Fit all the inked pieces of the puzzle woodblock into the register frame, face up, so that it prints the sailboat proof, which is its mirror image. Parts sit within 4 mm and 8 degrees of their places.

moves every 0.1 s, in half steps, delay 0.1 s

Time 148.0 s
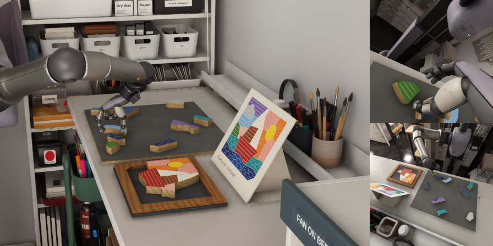C519 R446653678500600500402500519046t513510604i520569606m505569605r491534555e427590621

R499534496498502498500e506518497
R499544496
R500542498
R498536500
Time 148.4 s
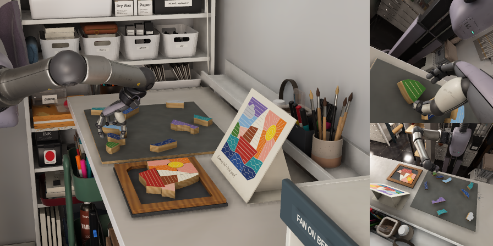C519 R446658677500600500402500519046t513510604i520569606m505569605r491534555e427592621

R498530500
R498522502
R498516502
hold
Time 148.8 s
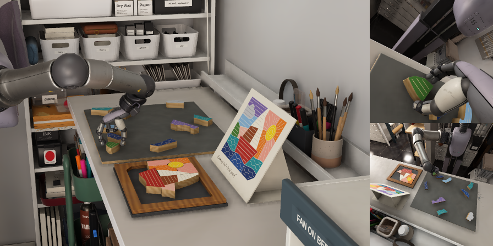C519 R446663677500600499402500520046t513510604i520569606m505569605r491534555e428594621

hold
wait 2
Rt500506500i500495500m500495500
hold
Ri500495500m500495500
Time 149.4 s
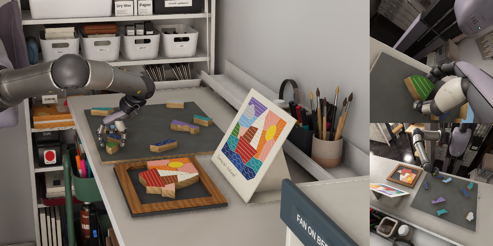C519 R446664677500600499402501520044t513511604i520568606m505568605r491534555e429594621

Rt500504500i500494500m500495500
Rt500499500i500494500m500499500
Rt499500500i500499500m500499500
Rt500506499i499499499m500498499
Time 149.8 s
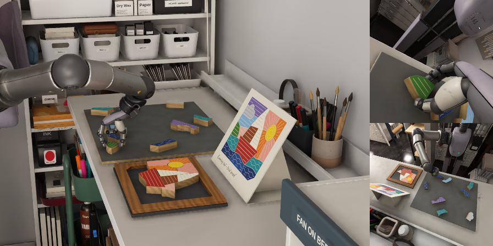C519 R446664677500600499402501520036t513514604i520561606m505564606r491534555e429594621

Rt501511499i499497499m500495499r500500498
Rt502513498i499495499m500494498
Rt501511498r500500497
R498492500t501512498i500493499m500493498
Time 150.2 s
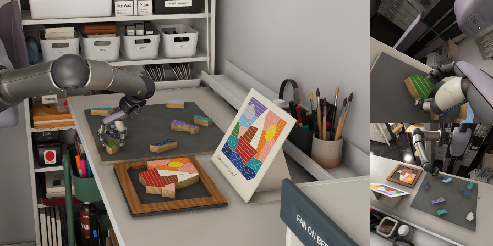C519 R446664677500600499402501520034t513516604i520562605m505563605r491534554e429594621

R498482500r500500498
R500468498500502500500r500500498
R501460496500506500500
R509454480500518500500i499494499r500500498
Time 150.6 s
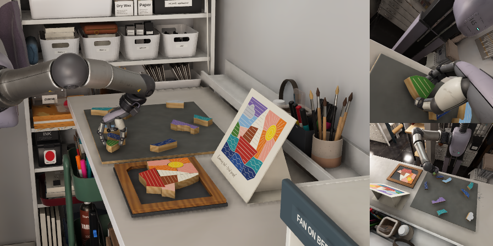C519 R446662677500600499402500520034t513516604i520561605m505563605r492534551e428594621

R520450459500534500500
R533456431500554500500m500494499r500501498
R547470404500576500500
R557484387500590500500
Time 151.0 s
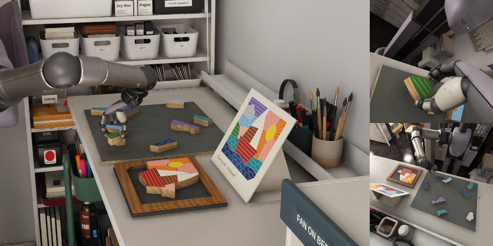C519 R449654672500600500406501535034t513516604i520561605m505563605r491534549e424592614

R561492378500598500500t500512498r500501499
R561496376500600500500
R561498374500600500500
R561500374500600500500
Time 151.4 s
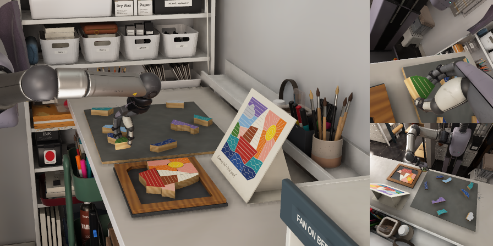C519 R459652652500600500437500577034t513516604i520561605m505563605r491536548e413598600

R563500374500602500500
R563500374500602500500
R563500374500602500500
R563500374500602500500
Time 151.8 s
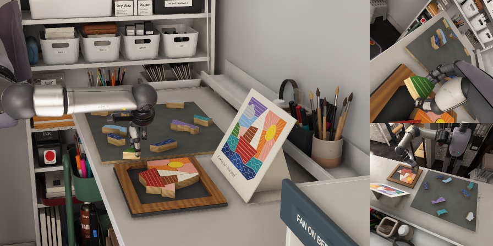C519 R469652631500600500489500599034t512516604i520561605m505563605r491536547e404606591

R563500374500602500500
R565500374498602500500
R565504374498602500500
R562508380498596498500
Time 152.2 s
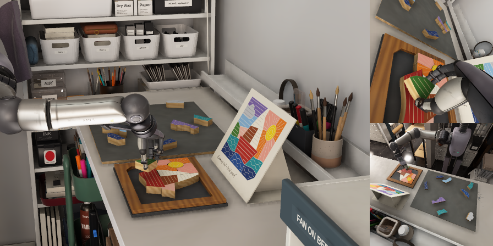C519 R480653611499600501545500589034t512516604i520561605m505563605r491536547e398613588

R557512389498588498500
R547512408498574498500
R535512432498556498500
R522508458498536498500
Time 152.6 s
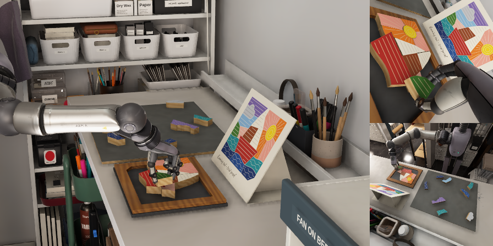C519 R489655592499600501583500556034t512516604i520561605m505563605r491536547e398613588

R511504480
hold
hold
hold
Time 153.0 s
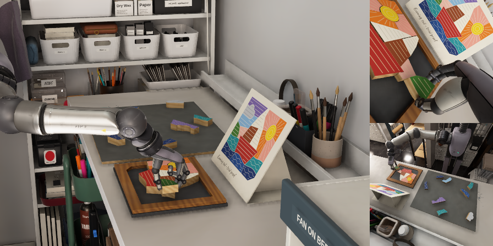C519 R492656587500600500590500543034t512516604i520561605m505563605r491536547e399612588

hold
R501504504500502500500t502512498r500501499
R503508506498504500500
R501512506
R501514504
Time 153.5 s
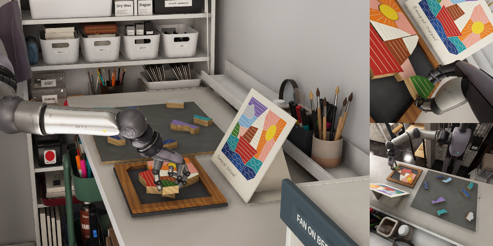C519 R492657587500600500591500542034t513516604i520561605m505563605r491536547e399612588

R498516502
R498516502
R498516502
R498516502
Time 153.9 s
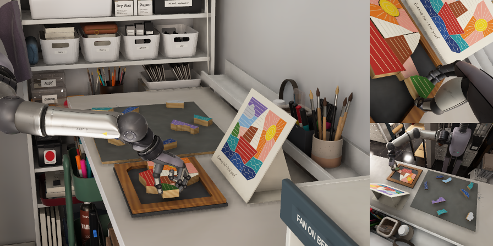C519 R492660587500600499591501541034t513516604i520561605m505563605r491537547e399612588

R498516502
R498514502
R502510502
R504506501
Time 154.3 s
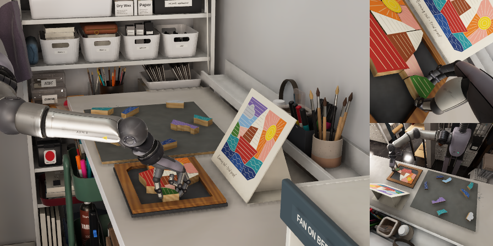C519 R492662587500600499591501541034t513516604i520561605m505563605r491537547e399613588

R504504501
R505500503
hold
hold
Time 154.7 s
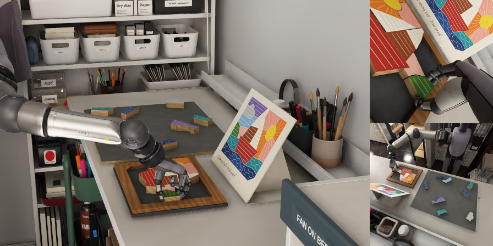C519 R493664587500600499591501541034t513516604i520561605m505563605r491537547e401611589

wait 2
Rt500506499i500497499m500497499
Rt499500500i500499500m500499500
Rt500498500i500502500m500502500
Rt500498500i500503500m500503500
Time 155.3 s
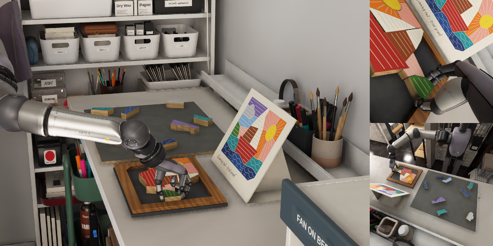C519 R494664587500600499591501541035t513515604i520561605m505563605r491537547e401611589

Rt500497500i500504500m500504500
Rt500496500i500505500m500504500r500499502
Rt500498500r500498505
Rm500501500r500498505
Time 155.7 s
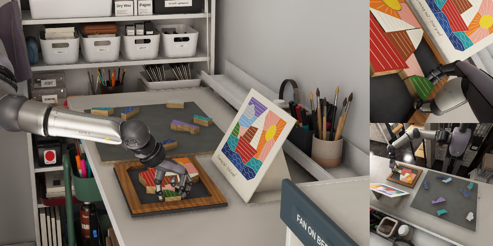C519 R494664587500600499591501541042t513511605i520566605m505567606r491536547e401611589

Rr500498505
Rr500499504
Rr500500503
hold
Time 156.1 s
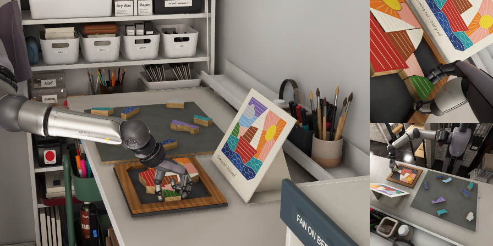C519 R494664587500600499591501541045t513511604i520568605m505568606r492534553e401611589

Rr500500501
hold
R498496502t500504500i500496500m500496500
R498484502i499498500m500498500
R498468502i500497500m500497500
R497456507500496500500t500503500i500498500
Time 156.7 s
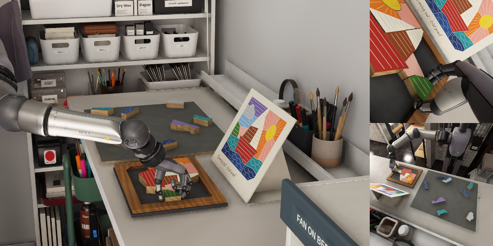C519 R494663587500600499591501541040t513513605i520565605m505566606r492534555e401611589

R494452515500490500500t500507499i500496500m500495499r500500498
R487450534500474500500t499500500i500499500m500499500r500500501
R478450556500456502500i500501500r500500501
R467460581500432502500r500500501
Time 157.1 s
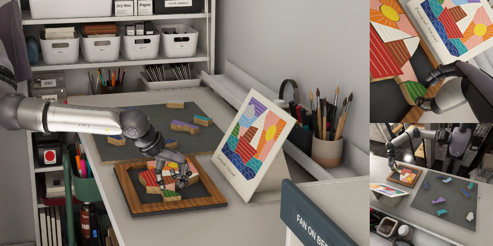C519 R493656589500600499589501546032t513518604i520563605m505563605r492534555e400610589

R458474603500414500500m500501500e511494505
R452486618502402500500
R451494622502398502500
R451496624502396502500
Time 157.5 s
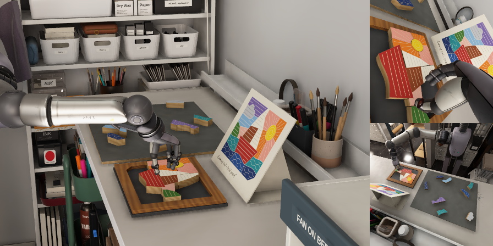C519 R487651603500600499562501578037t512515605i520564605m505564605r492534556e401609590

R451498626502394502500
R449500626502394502500
R449500626502396502500
R449500626502396502500
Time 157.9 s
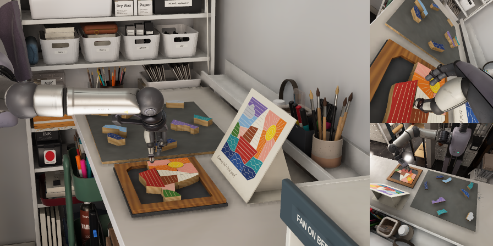C519 R480651623500600499508501600037t512515605i520564605m505564605r492534556e408604594

R449500626502396502500
R449500626502396500500
R451500626502396500500
R449500624500396500500
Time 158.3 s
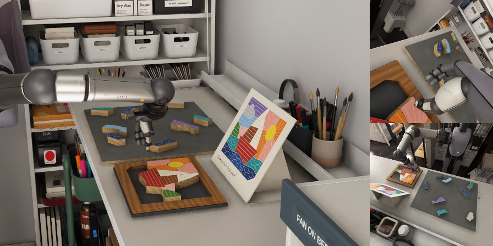C519 R472651644500600499451500587037t512515605i520564605m505564605r492534556e417598603

R449498624500396502500
R449500624500396502500e557482599
R451500624500396502500e551486604
R451500624500396500500e546488611
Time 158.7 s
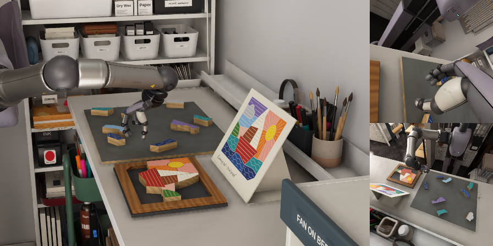C519 R464651664500600499411500546037t512515605i520564605m505564605r492534556e426593617

R449498624500396500500
R449498624500396500500
R449498624500398502500
R449500624502398502500
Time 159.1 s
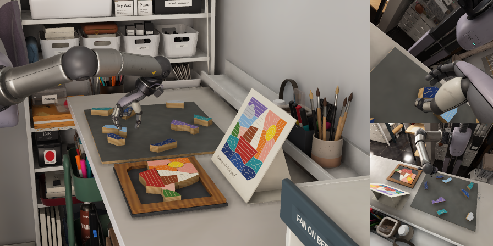C519 R457651684500600499401500488037t512515605i520564605m505564605r492534556e433591636

R449500622502398502500
R452502614500404500500
R458506601500416500500
R467510579500436500500
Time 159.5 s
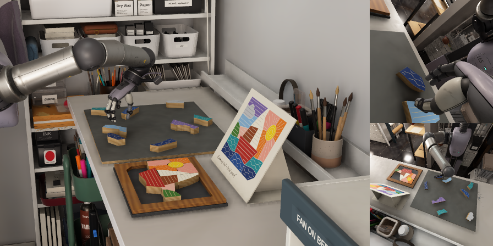C519 R449651703500600500423500436037t512515605i520564605m505564605r492534556e435590657

R476512556500454500500
hold
R492504515502488500500
hold
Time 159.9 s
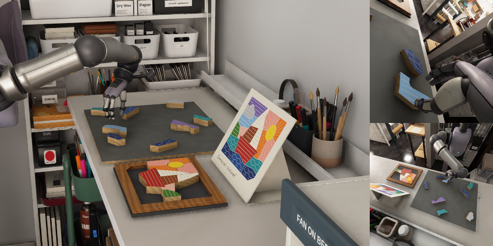C519 R445653714499600499446499416037t512515605i520564605m505564605r492534556e433591669

R498500502
hold
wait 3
R498500498
hold
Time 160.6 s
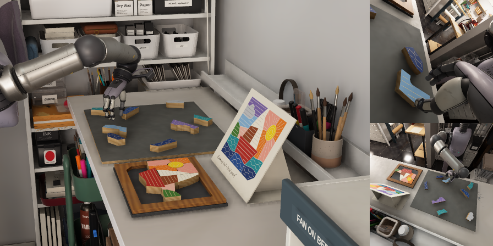C519 R445653715500600500447500415037t512515605i520564605m505564605r492534556e433591669

hold
hold
R498498500
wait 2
R498514500
R498530500500498498500e507520503
R498542500
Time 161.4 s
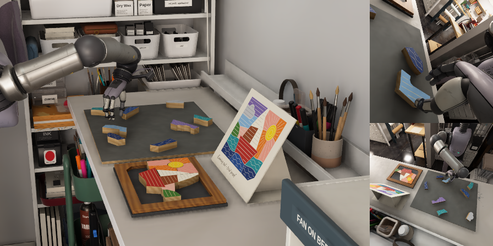C519 R445654714500600500447500415037t512515605i520564605m505564605r492534556e433591669

R498540500
R500536500
R498530500
R498522500
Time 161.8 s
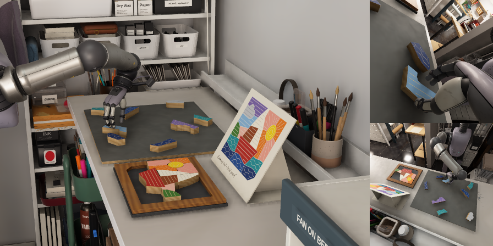C519 R445660714500600500448500415037t512515605i520564605m505564605r492534556e434595669

R498516500
hold
hold
hold
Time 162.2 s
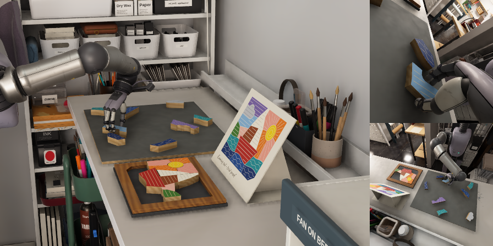C519 R445664714500600500448500415037t512515605i520564605m505564605r492534556e434597670

hold
Rt500505500i500495500m500495500
hold
Rt500505500i500495500m500495500
Rt500505500i500495500m500495500
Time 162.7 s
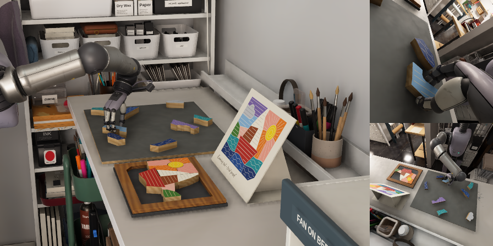C519 R445664714500600500448500415029t512519605i520560605m505560605r492534556e434597670

Rt500502500i500495500m500499500
Rt500499500i500494500
Ri500494500
Rt501506499i500499499m500496499
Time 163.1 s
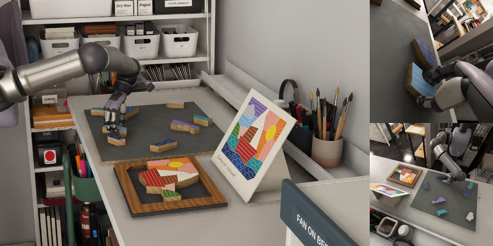C519 R445664714500600500448500415026t512518605i520555606m505559606r492534556e434597670

Rt501512498i499498499m500494499r500500498
Rt502516496i499497498m500494498
R498492500t501513497i499495499r500500497
R498482500t501513497i499494499m499493498
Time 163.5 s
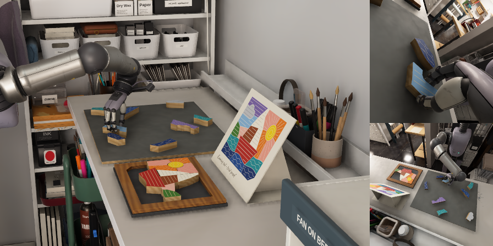C519 R445664714500600500448500415023t513521604i520555605m506558606r492534554e434597670

R500468498500502500500i499493498r500500498
R501460496498506500500r500500498
R506454485498518502500
R514450470498534502500i499494498r500500498
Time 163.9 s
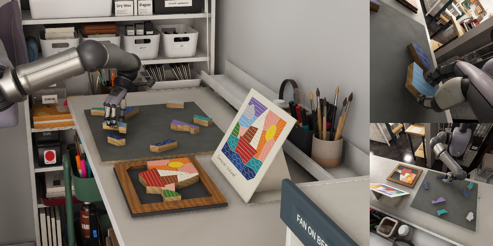C519 R445659714500600500446500416023t513521605i520555605m505558606r492534551e434595669

R525456448499554504500
R536470428499574504500r500501498
R542484413497588507500
R545492407497596507500e510512398
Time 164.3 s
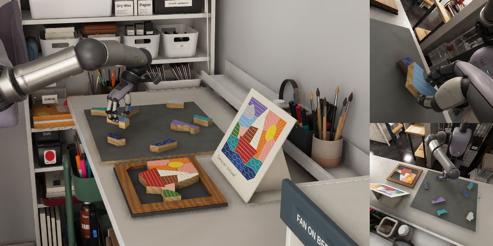C519 R450653705498600499423498436023t513521605i520555605m505558606r492534549e435592661

R547496404495598507500t500512497i500494499r500501498e505516396
R547498404493598507500
R547500404493598507500
R545498405491600505500
